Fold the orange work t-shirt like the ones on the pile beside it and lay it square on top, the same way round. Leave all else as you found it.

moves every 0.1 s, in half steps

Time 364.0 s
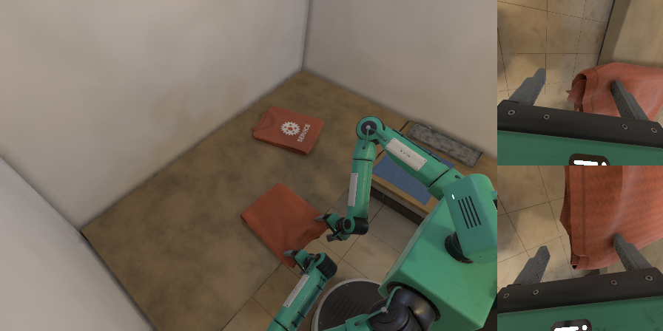C551 R575816407460583539441444558094e616716460 L538815367459583538440444557092e505771273

R497504503520504519500e468528476 L497502505518500520500e507508496
R497504503520504519496 L497504505518500520500
R495504506520504519500 L495504504518500520500
R495504506520504519500 L495504504518500520496
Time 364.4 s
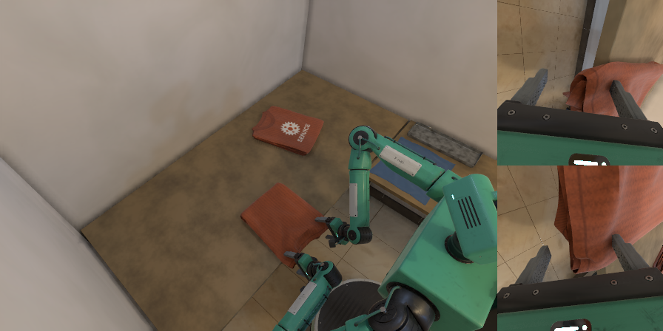C551 R574817408450570552452428550090e609722454 L537816368447570548449429548088e507774271

R497504505520504519500 L495504506518500520500
R497504503520504519496 L496504507518500520500
R497502505520504519500 L496504507520500519500
R497502503520504517500 L497502505518502520500
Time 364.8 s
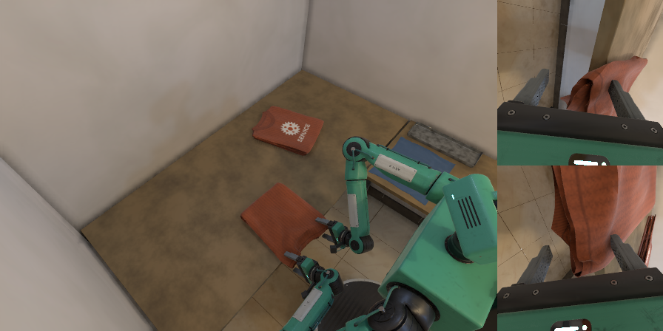C551 R573817409443554562464416540086e604730449 L536818370438554557461416537088e510777268

L501500502510502512500
R500500500503500503500 L500498500504500505503
R502498501501500502500
L502500501500500500495
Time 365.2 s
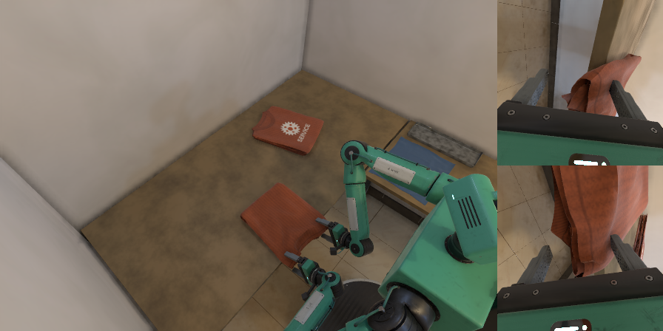C551 R572818409442550564467413537086e602733446 L535818370436550559464413535091e511778267

hold
L502498499
hold
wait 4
R501494502500500500488 L501494502500500500488
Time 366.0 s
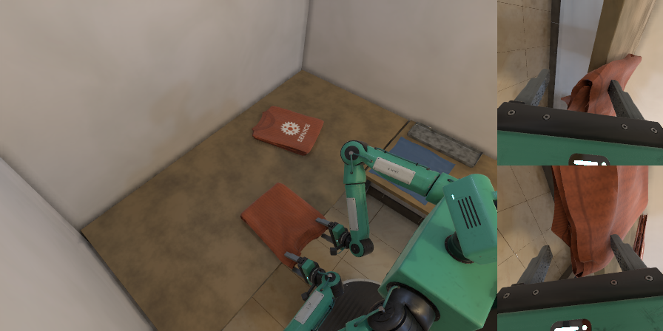C551 R572818409442550564467413537086e602733446 L535818370437550559464413535086e511778267

R499490504500500500476 L499488504500500500476
R498488507 L497486505
R497486505500500500484 L497490503500500500487
R497486505 L497488505
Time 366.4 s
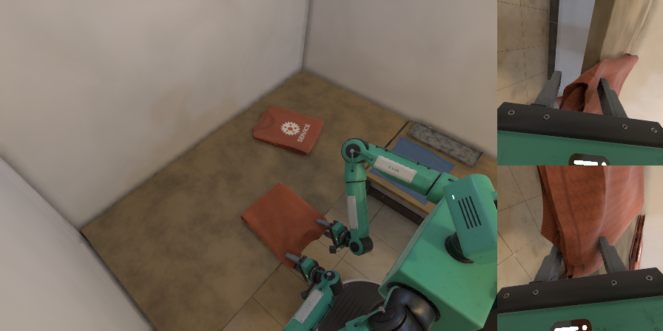C551 R571815410442549565467413537051e603730447 L534815371437549560464413534050e510777268

R497490505499500498490e501484504 L497488505498500501489
R497490505e499480502 L497488505
R499490504500500500490 L499490504499500498490
R499488504 L499488504
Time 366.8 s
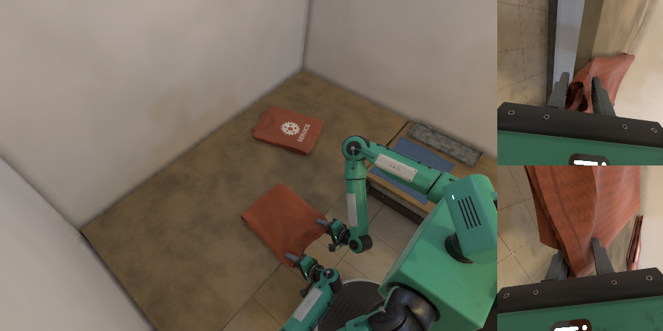C551 R571813411442550565467413537032e602727448 L533813372437550559464413534030e509777269

R499488504500500500490 L499488502500500500490
R499488504 L499486502500500500490
R501488502498500501492 L499488502500500500493
R501488502 L499488502
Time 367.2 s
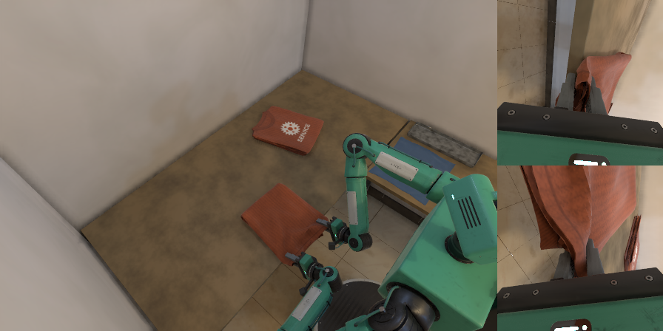C551 R570810412442550564467413537016e603725449 L533810373437550559464413534015e509776269

R501490502500500500494 L501490502498500501494
R501490502 L501490502
R501490502500500500494 L501492502500500500496
R499492502500500500494 L501492502
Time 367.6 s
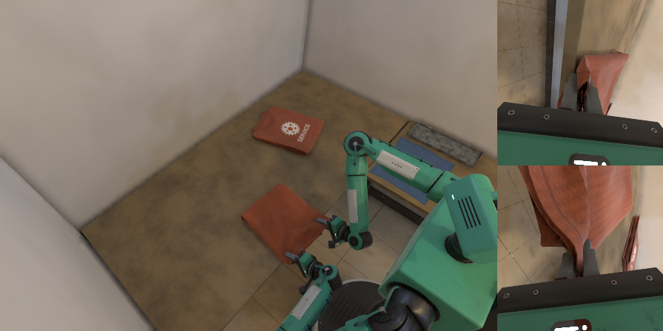C551 R570808412442550564467413537009e604723449 L532808373437550559464413535008e508775269

R499494502 L501494502
R501494502 L501494502
R501494502 L501494502
hold
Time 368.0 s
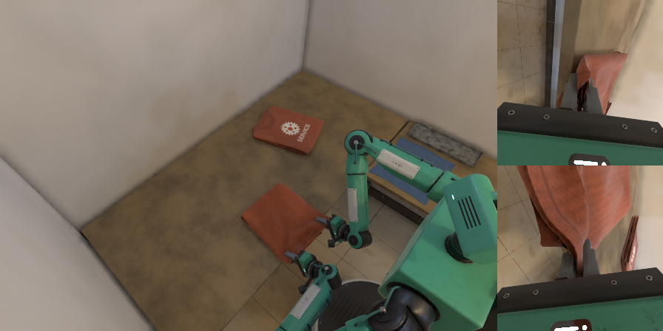C551 R569807413442550564466413537009e604722450 L532808374437550559464413535008e508775269

R502496499 L502496501
R501490502 L499488502
R497482505501500502500 L497480505501500502500
R494474508 L494474508
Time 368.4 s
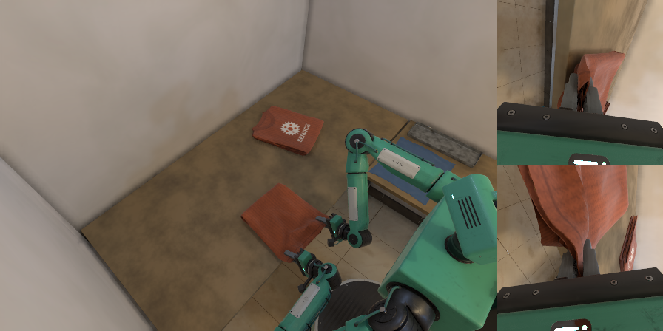C551 R568805413442550565467413537009e604720450 L531805374437550559464413535008e507774270

R492470509502500501500 L493470510502502501500e488484508
R492468509 L492468509e486480508
R492466509502500501500 L492466509
R493466510 L492466509501500502500
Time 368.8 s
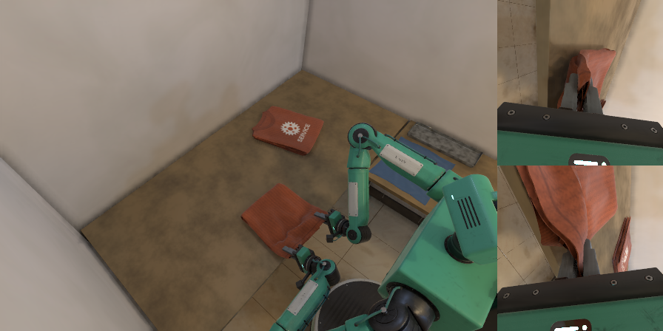C551 R566799415442549565467413536009e606714451 L529799376437549560465413534008e505771272

R493468510501500504500 L493468510
R492472509 L494472508501502502500
R495478506502500501500 L496478507502502501500
R499486502 L497486503
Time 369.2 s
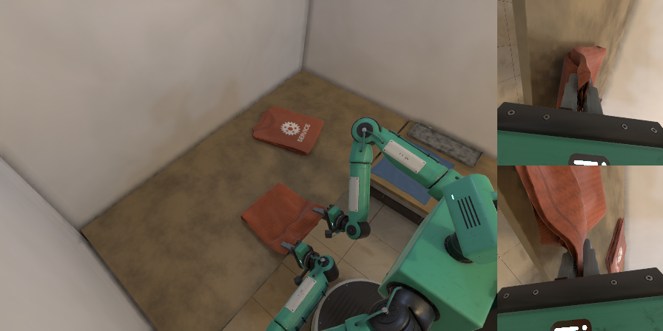C551 R564793417441547566469412535009e608709453 L527793378437548561466412534008e503769272

hold
hold
hold
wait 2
R497490505498500499500 L497488505498500499500
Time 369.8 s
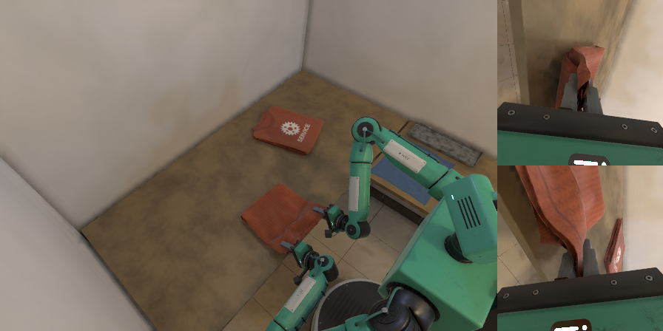C551 R564793417441547566468412535009e608709453 L527793378437548561466412534008e503769272

R491482513495500497500 L491478511495500497500
R486476517494498495500 L488474516494500495500
R484472517494498495500 L485472519494498495500
R483468520492498494500 L485470519494498493500
